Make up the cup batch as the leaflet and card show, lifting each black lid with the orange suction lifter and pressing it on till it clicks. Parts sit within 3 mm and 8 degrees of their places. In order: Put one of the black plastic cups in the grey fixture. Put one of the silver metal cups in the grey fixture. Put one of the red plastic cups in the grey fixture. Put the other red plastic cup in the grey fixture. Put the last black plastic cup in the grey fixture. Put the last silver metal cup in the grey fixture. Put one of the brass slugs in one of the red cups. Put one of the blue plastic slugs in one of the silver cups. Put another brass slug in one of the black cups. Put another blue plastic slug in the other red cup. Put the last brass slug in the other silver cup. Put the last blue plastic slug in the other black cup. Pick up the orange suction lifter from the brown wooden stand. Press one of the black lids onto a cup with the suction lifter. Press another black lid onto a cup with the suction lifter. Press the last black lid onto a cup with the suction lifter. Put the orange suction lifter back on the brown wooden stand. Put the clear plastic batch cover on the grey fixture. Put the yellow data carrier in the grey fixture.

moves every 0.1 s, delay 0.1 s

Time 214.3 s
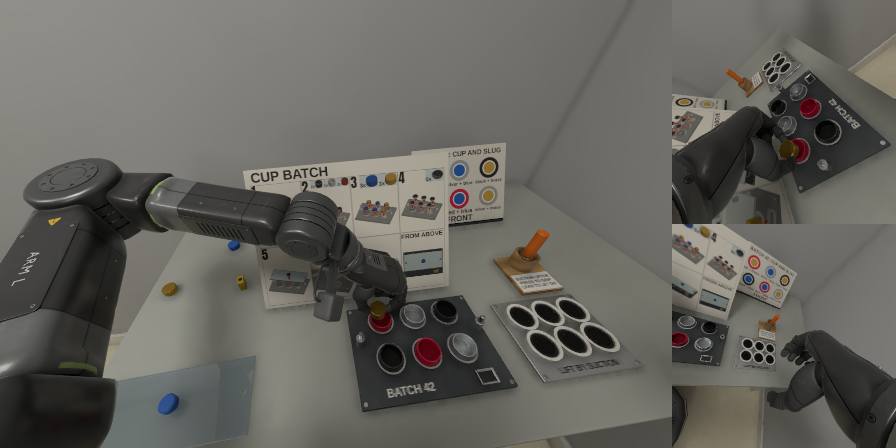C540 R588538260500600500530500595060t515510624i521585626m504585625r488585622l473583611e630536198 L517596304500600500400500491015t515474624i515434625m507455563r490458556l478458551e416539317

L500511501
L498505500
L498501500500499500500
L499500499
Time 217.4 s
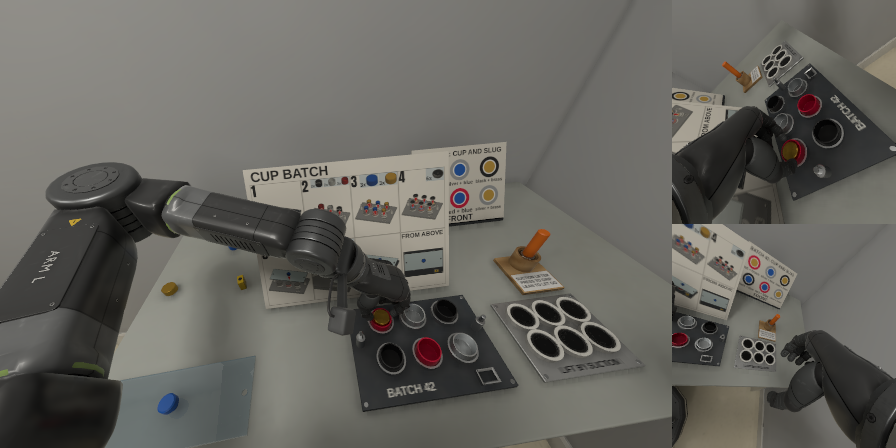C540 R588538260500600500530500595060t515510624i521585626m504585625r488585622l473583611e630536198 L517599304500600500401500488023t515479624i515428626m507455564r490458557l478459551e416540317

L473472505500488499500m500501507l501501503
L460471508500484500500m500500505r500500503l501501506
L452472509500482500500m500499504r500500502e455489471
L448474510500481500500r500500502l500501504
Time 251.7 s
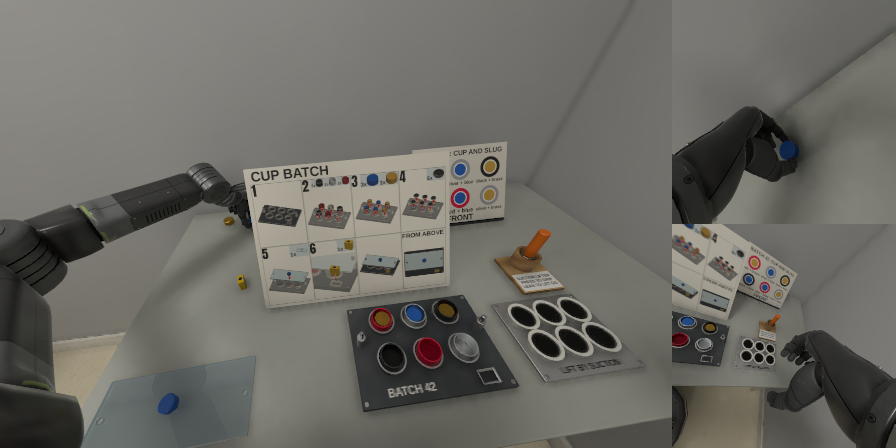C541 R588538260500600500530500595060t515510624i521585626m504585625r488585622l473583611e630536198 L426609390500600500511500401016t515476625i515433626m506456574r490460566l478460559e386551299

Lt500492498i501508497m500500497r500500498l501500498
Lt500490497i501510496r500500497
L500498499i501510497m500500497r500500497l501500497
L500491499t501488498i501511498m500500497r500500497
L500482500500501500500m500500497r500500497l500500498
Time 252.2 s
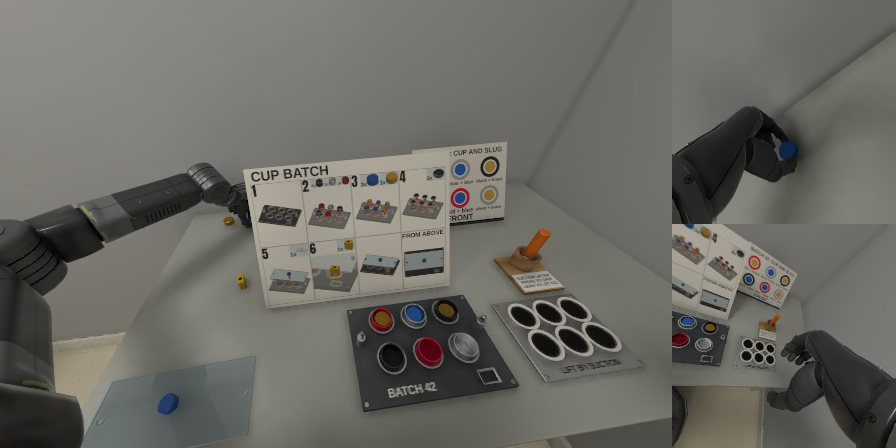C541 R588538260500600500530500595060t515510624i521585626m504585625r488585622l473583611e630536198 L426608390500600500511500401015t515475624i515434625m506456571r490460563l479460556e386551299

L500470500500504500500m500500497r500500497l500500498
L500460499500506500500t501488497i502512497m500500497r500500497l500500498
L500450499500507500500m500500497r500499497l500499498
L500444499500508500500m500500497l500499498e500483498
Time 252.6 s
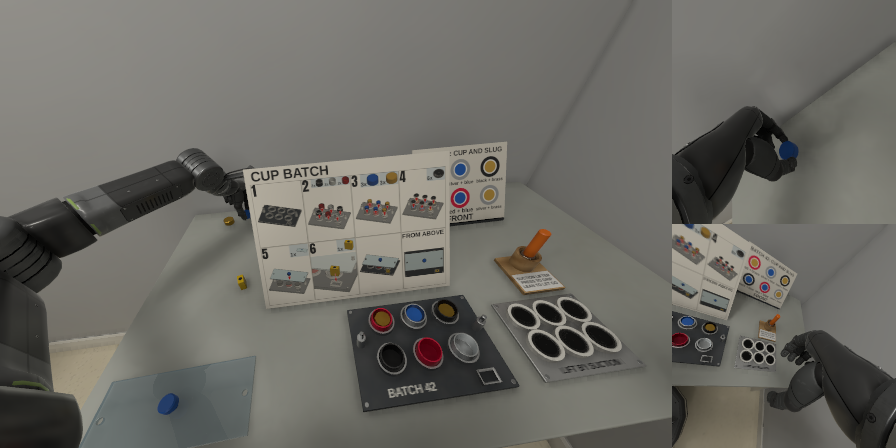C541 R588538260500600500530500595060t515510624i521585626m504585625r488585622l473583611e631536198 L426596390500600500505500400014t515474625i515434626m507456567r490460559l479460554e385547298

L500441499500509500500
L501440499500509500500m500499498r500499498l500499498
L501441497500509500500
L501442494500509500500
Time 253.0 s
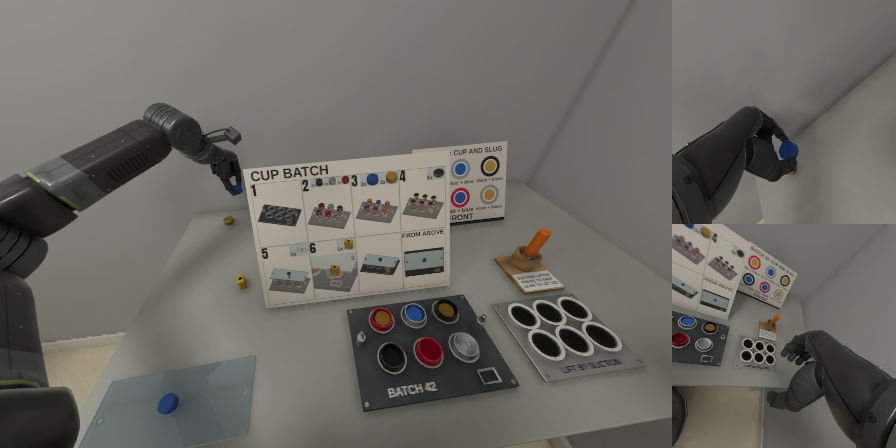C541 R588537260500600500530500595060t515510624i521585626m504585625r488585622l473583611e630536198 L426572390500600500493500400015t515474624i515434626m507455564r490459557l478459552e387540298

L503446485500508500500m500500499r500498499
L507451474500508501500e498483493
L510464460500509501500
L512477450500509500500
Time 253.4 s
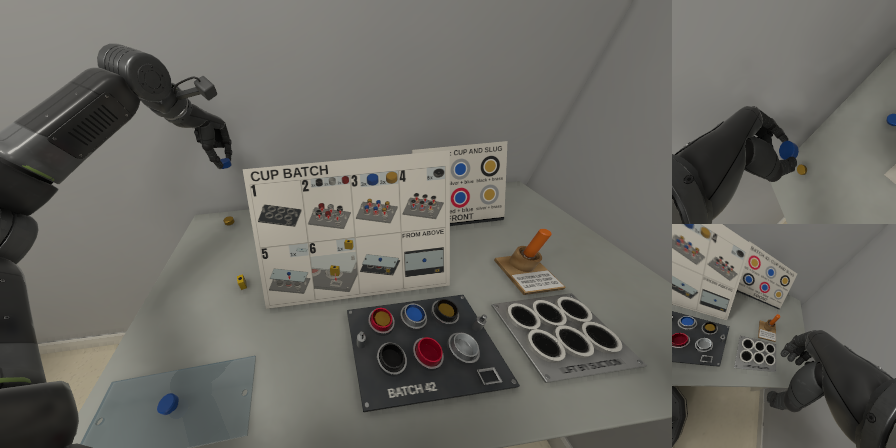C541 R588538260500600500530500595060t515510624i521585626m504585625r488585622l473583611e630536197 L428552382500600500481500402015t515474624i515434626m507455563r490457556l478458551e386535296

L513489445500509500500
L513495444499509500500
L514499444499509500500
L515500443499509499500
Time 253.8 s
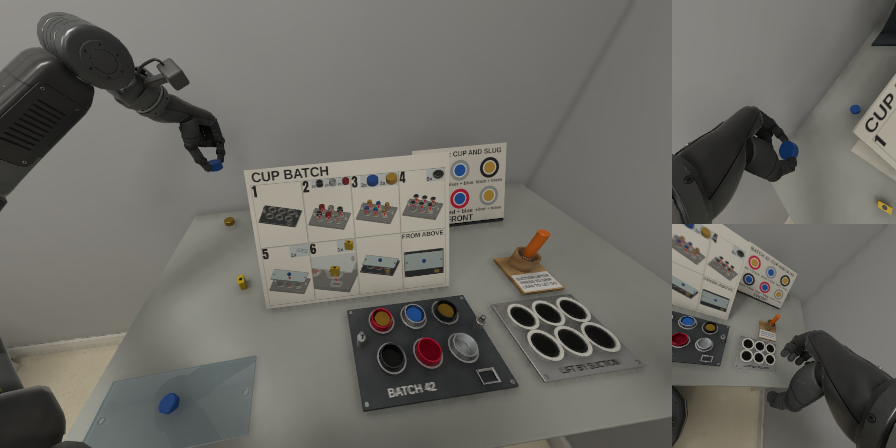C540 R588538260500600500530500595060t515510624i521585626m504585625r488585622l473583611e631536198 L433548361499600501469501405015t515474624i515434626m507455563r490457556l478458551e378539287

L515500443499508499500
L514500443499508500500
L514500443499509500500
L515500443499509500500
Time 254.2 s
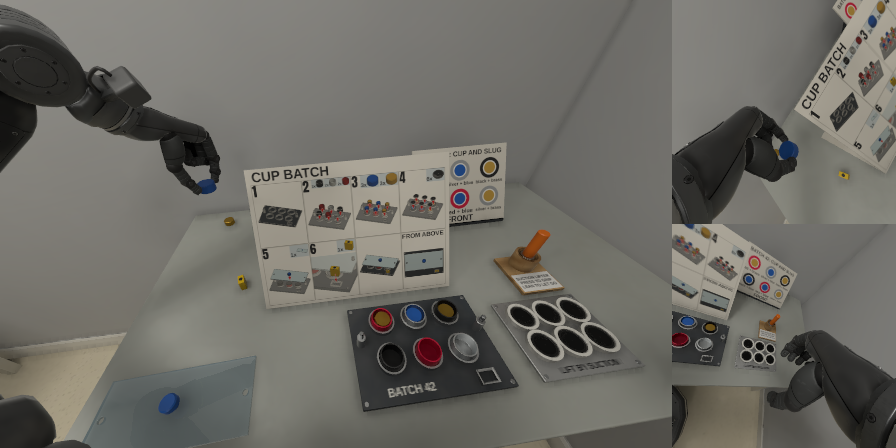C540 R588538260500600500530500595060t515510624i521585626m504585625r488585622l473583611e631536198 L438548338499600501458501409015t515474624i515434626m507455563r490457556l478458551e372543279

L516500444499509499500
L519500445498509499500
L526500449498509500500
L534500453499509500500e505487506
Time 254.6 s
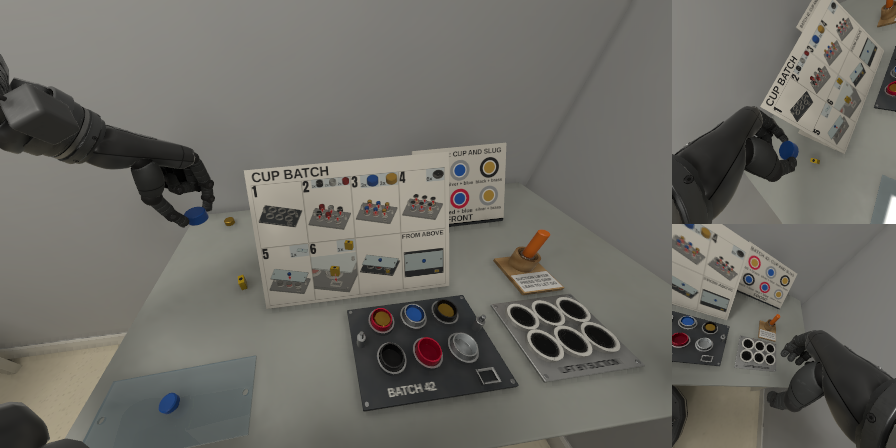C540 R588538261500600500530500595060t515510624i521585626m504585625r488585622l473583611e631536198 L445548316500600501447501415015t515474624i515434626m507455563r490457556l478458551e371544276

L543500462499509500500e511477515
L550499471499509499500
L555499481499509499500
L558500487499509499500
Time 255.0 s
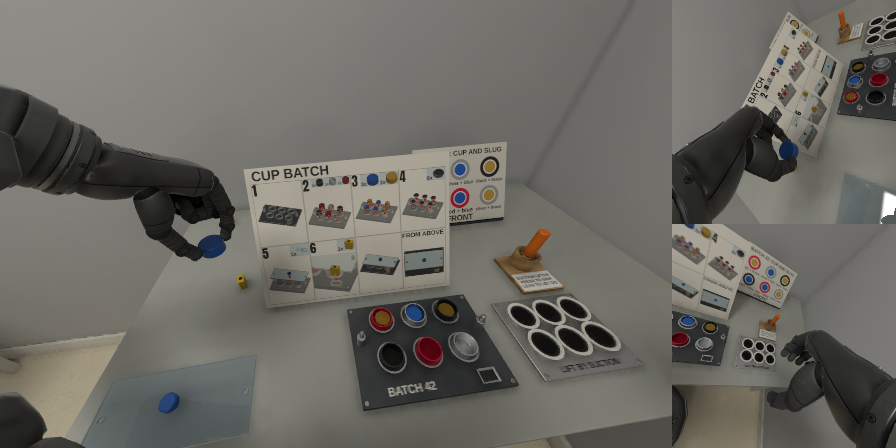C541 R588537260500600500530500595060t515510624i521585626m504585625r488585622l473583611e631536198 L462547301500600501437501422015t515474624i515434626m507455563r490457556l478458551e377533284

L558500491499509500500
L559500492499509499500e543464531
L559500492499509499500
L555500492500508499500
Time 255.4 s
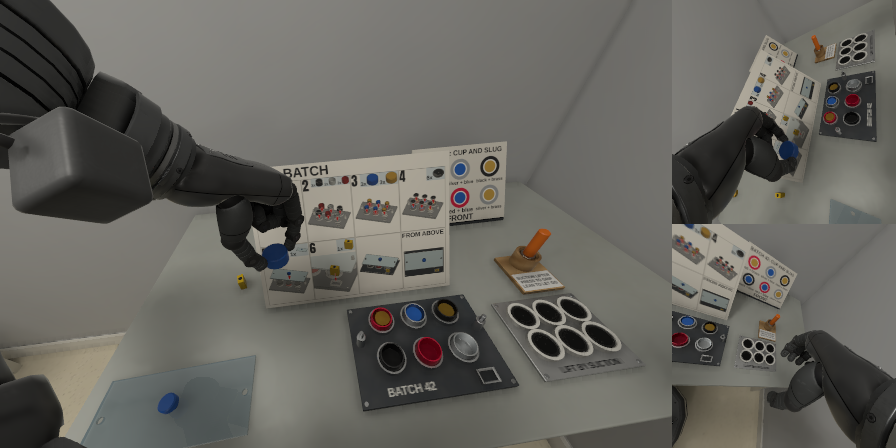C540 R588538260500600500530500595060t515510624i521585626m504585625r488585622l473583611e630536198 L485548297499600500428500431015t515474624i515434626m507455563r490457556l478458551e395518297

L536500495500505499500
L514499498
hold
hold
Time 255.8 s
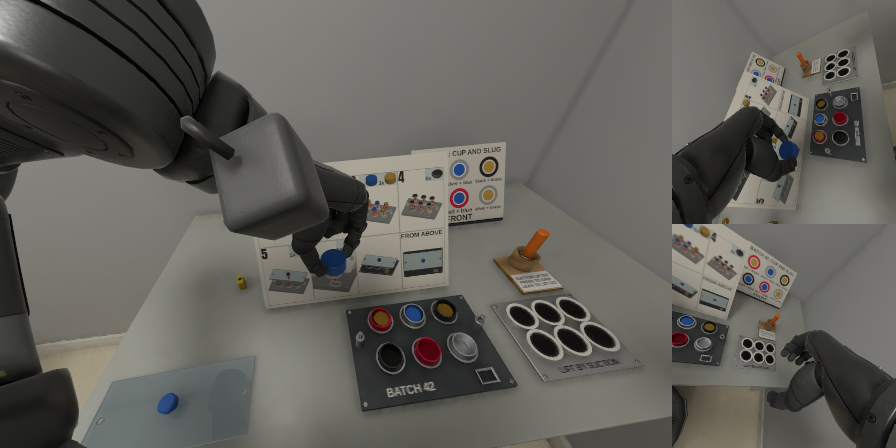C540 R588538260500600500530500595060t515510624i521585626m504585625r488585622l473583611e630536198 L497548295499600500424500435015t515474624i515434626m507455563r490457556l478458551e403514301

hold
hold
hold
L499500501
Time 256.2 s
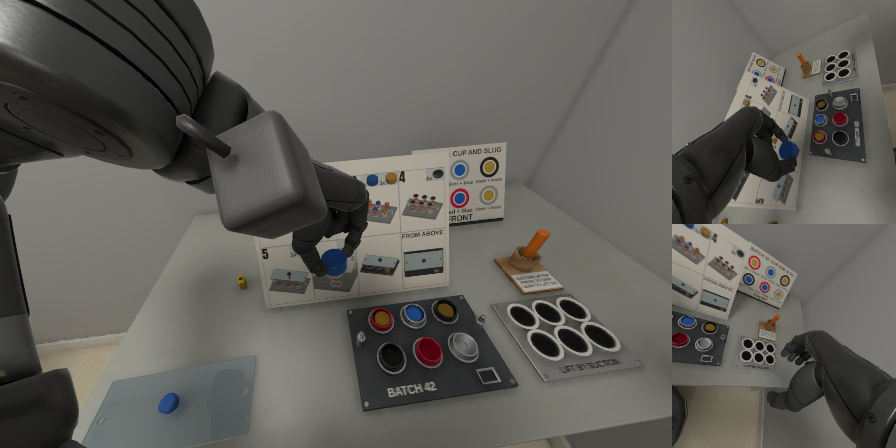C540 R588538260500600500530500595060t515510624i521585626m504585625r488585622l473583611e630536198 L497548295500600500424500435015t515474624i515434626m507455563r490457556l478458551e403514301

hold
L499500501
hold
hold
hold
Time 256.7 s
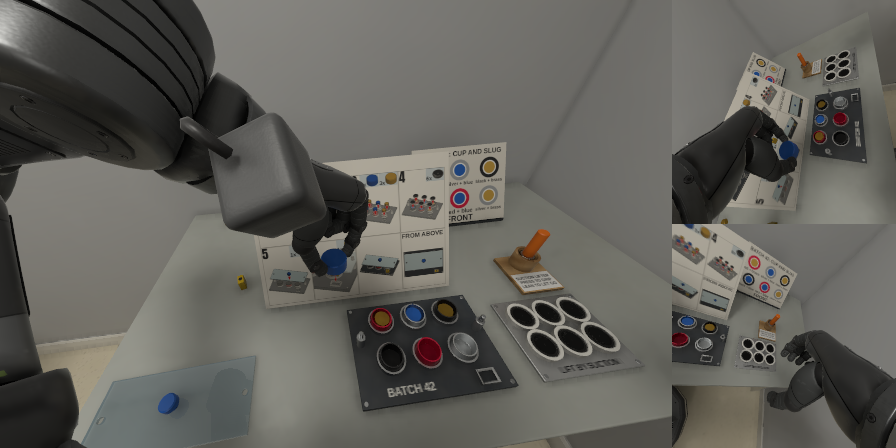C540 R588538260500600500530500595060t515510624i521585626m504585625r488585622l473583611e630536198 L497548295500600500424500435015t515474624i515434626m507455563r490457556l478458551e403515301

L522499497500504500500
L544499494500507500500
L557501491500509500500e556480515
L558503491500509500500e555484512
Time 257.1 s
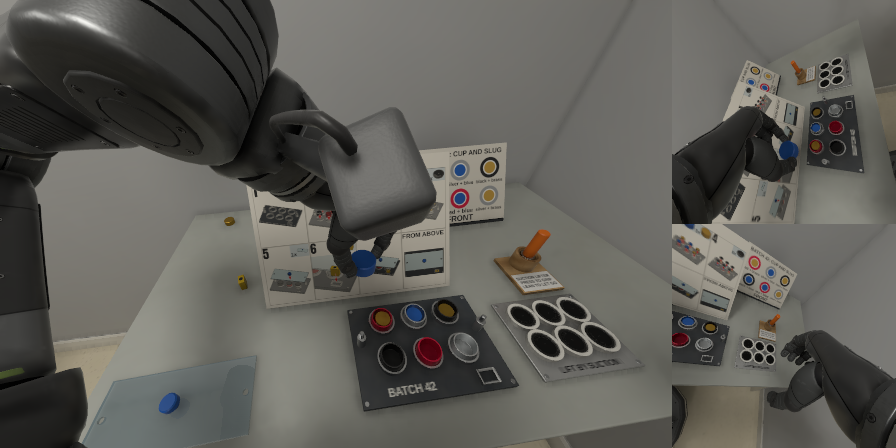C540 R588538260500600500530500595060t515510624i521585626m504585625r488585622l473583611e630536198 L511548293500600500419500442015t515474624i515434626m507455563r490457556l478458551e417510306

L555510492500509500500e554491512
L549520493500508499500e549500512
L537534494500508499500
L525546496500509499500
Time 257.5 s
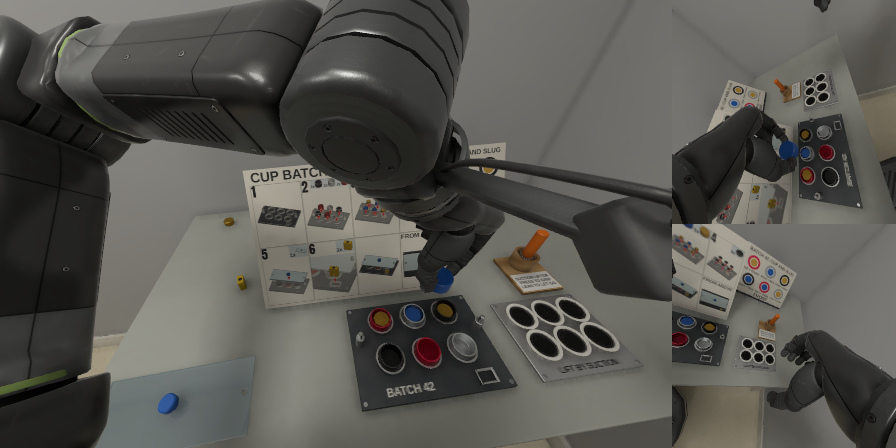C540 R588538260500600500530500595060t515510624i521585626m504585625r488585622l473583611e630536198 L531556290499600500412499452015t515474624i515434626m507455563r490457556l478458551e437509311

L513553498500509499500
L504556499500509499500e510528515
L499557500500509499500e504529514
L498555500500508499500
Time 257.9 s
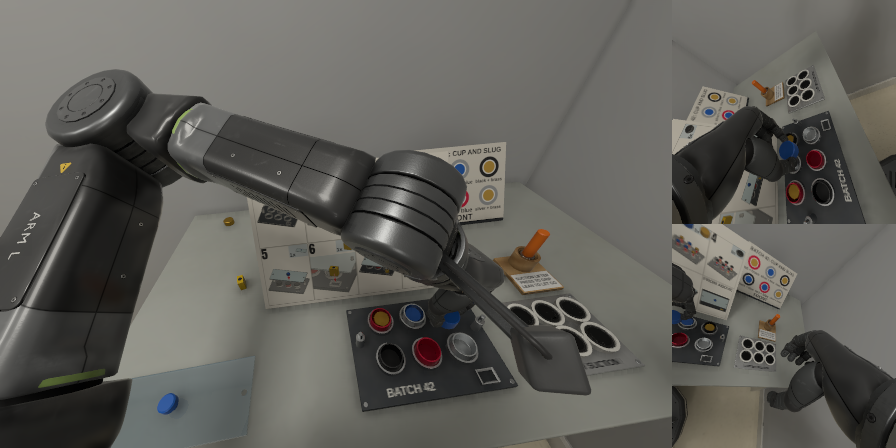C540 R588538261500600500530500595060t515510624i521585626m504585625r488585622l473583611e630536198 L535579289499600500407499464015t515474624i515434626m507455563r490457556l478458551e442520317

L498549500500507499500
L499541499500506500500
L499530500501504500500
L499521500
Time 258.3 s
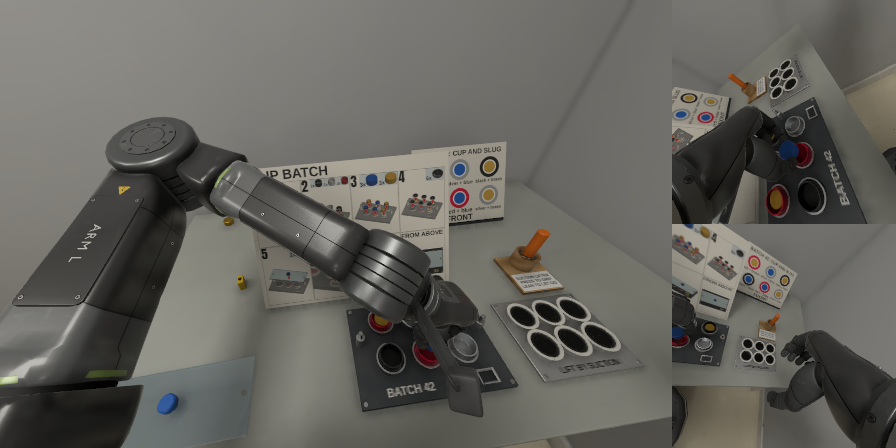C541 R588538260500600500530500595060t515510624i521585626m504585625r488585622l473583611e630536198 L535596289499600500404499471015t515474624i515434626m507455563r490457556l478458551e444531321

L499511499500501499500
L499505499
hold
hold
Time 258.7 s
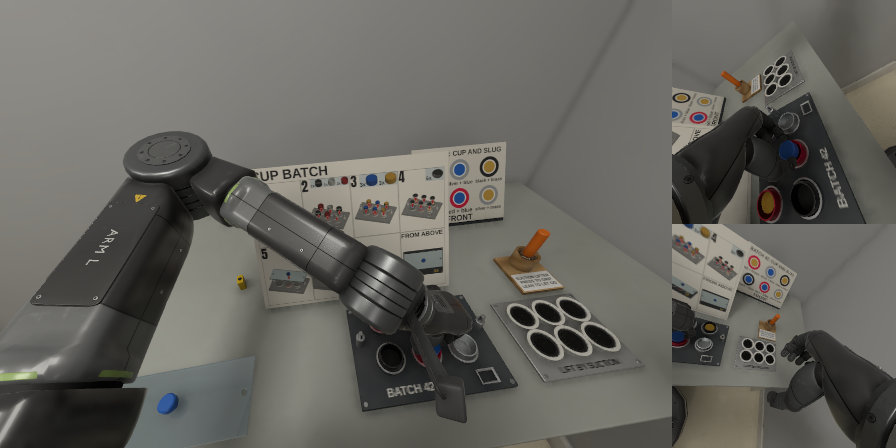C540 R588538260500600500530500595060t515510624i521585626m504585625r488585622l473583611e630536198 L535599289500600500404500472015t515474624i515434626m507455563r490457556l478458551e444534321

hold
hold
hold
L498498499
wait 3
L500502500
L500504501
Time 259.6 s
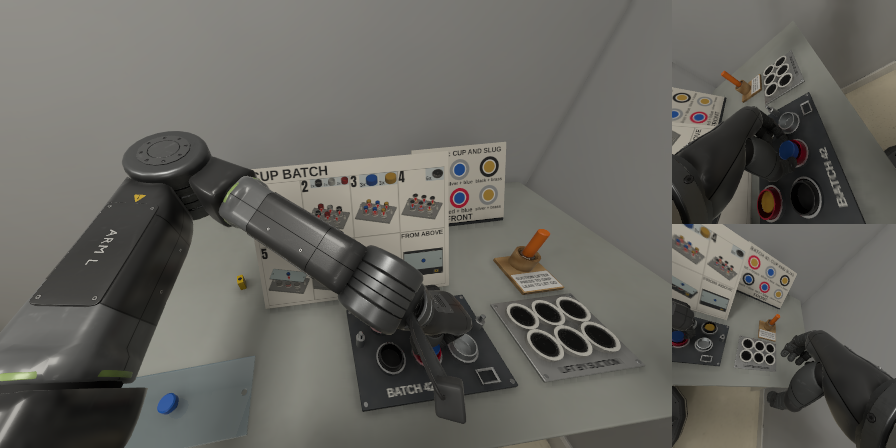C540 R588538260500600500530500595060t515510624i521585626m504585625r488585622l473583611e630536198 L535599289500600500404500472015t515474624i515434626m507455563r490457556l478458551e444534321

L500504501
L500502500
hold
hold
